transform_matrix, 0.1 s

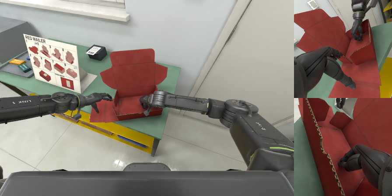R 472 16 774, 0 0 -100, 74 67 0, 0, tips 12 42 102, 18 38 104, 6 41 104, -11 42 102, -23 44 92. L 448 238 836, 11 -26 -96, -67 70 -26, 81, tips 13 10 103, 17 -88 105, 3 -89 105, -11 -90 102, -23 -85 87. Base. Head 0 54. Camera 124 1 1359, 58 0 -81, 0 -100 0
right matrix: -0.672 0.741 0.004 0.472 0.741 0.672 -0.001 0.016 -0.003 0.002 -1.000 0.774; gripper: 0.000; thumb: 0.012 0.042 0.102; index: 0.018 0.038 0.104; middle: 0.006 0.041 0.104; ring: -0.011 0.042 0.102; little: -0.023 0.044 0.092
left matrix: -0.738 -0.665 0.112 0.448 -0.668 0.699 -0.255 0.238 0.091 -0.264 -0.960 0.836; gripper: 0.081; thumb: 0.013 0.010 0.103; index: 0.017 -0.088 0.105; middle: 0.003 -0.089 0.105; ring: -0.011 -0.090 0.102; little: -0.023 -0.085 0.087
base: 0.000 0.000 0.000
head: -0.001 0.949

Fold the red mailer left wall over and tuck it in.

right matrix: -0.672 0.741 -0.003 0.471 0.741 0.672 -0.004 0.015 -0.001 -0.005 -1.000 0.767; thumb: 0.017 0.068 0.084; index: 0.016 0.022 0.095; middle: 0.004 0.032 0.099; ring: -0.011 0.043 0.102; little: -0.023 0.045 0.092
left matrix: -0.632 -0.769 0.095 0.451 -0.765 0.600 -0.233 0.236 0.122 -0.220 -0.968 0.835; thumb: 0.013 0.010 0.104; index: 0.017 -0.089 0.105; middle: 0.003 -0.090 0.106; little: -0.024 -0.088 0.086
head: -0.003 0.948
